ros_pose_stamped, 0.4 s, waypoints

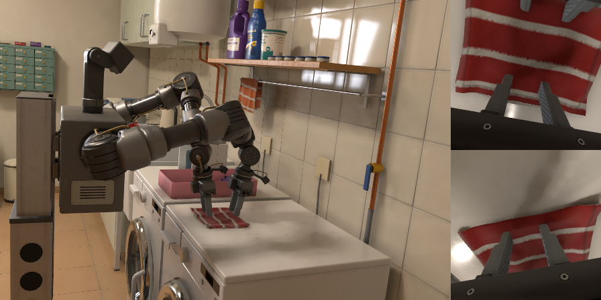R 547 -27 879, -17 0 -99, 0 -100 0, 40. L 444 -24 879, 19 0 -98, 0 -100 0, 38. Base. Camera -46 -1429 1375, 35 92 -18, 94 -34 8
right_pose: {position: {x: 0.5467, y: -0.0273, z: 0.8788}, orientation: {x: -0.996, y: -0.001, z: 0.087, w: 0.002}}
right_gripper: {position: 0.0399}
left_pose: {position: {x: 0.4438, y: -0.0241, z: 0.8792}, orientation: {x: -0.996, y: -0.002, z: -0.093, w: 0.002}}
left_gripper: {position: 0.0384}
base: {forward: 0.0000, left: 0.0000, turn_left: 0.000}

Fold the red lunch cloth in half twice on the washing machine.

right_pose: {position: {x: 0.5473, y: -0.0275, z: 0.8676}, orientation: {x: -0.996, y: -0.001, z: 0.086, w: 0.002}}
left_pose: {position: {x: 0.4436, y: -0.0244, z: 0.8683}, orientation: {x: -0.996, y: -0.003, z: -0.093, w: -0.005}}
